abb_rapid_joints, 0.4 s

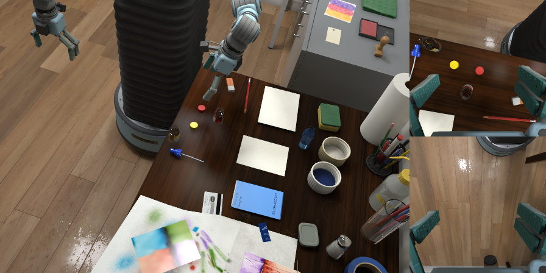R joints 33 0 80 0 -113 0, 454 -212 820, 0 0 -100, 0 100 0, 120. L joints 35 29 78 47 -111 105, 454 317 882, 8 -33 -94, -97 -22 0, 120. Torso joints 347. Camera 1280 483 1712, -60 -11 -79, -31 95 11
T_ROB_R: MoveAbsJ [33.0,0.0,79.9,0.0,-112.8,0.0], vmax, fine, tool0;
T_ROB_R: g_MoveTo 119.9;
T_ROB_L: MoveAbsJ [35.5,29.2,77.8,47.1,-110.8,104.7], vmax, fine, tool0;
T_ROB_L: g_MoveTo 120.0;
Set_torso [346.8];

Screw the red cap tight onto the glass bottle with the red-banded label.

T_ROB_R: MoveAbsJ [33.4,0.0,80.6,0.0,-114.0,0.0], vmax, fine, tool0;
T_ROB_R: g_MoveTo 120.0;
T_ROB_L: MoveAbsJ [35.8,29.5,78.7,47.6,-111.8,105.5], vmax, fine, tool0;
Set_torso [304.7];
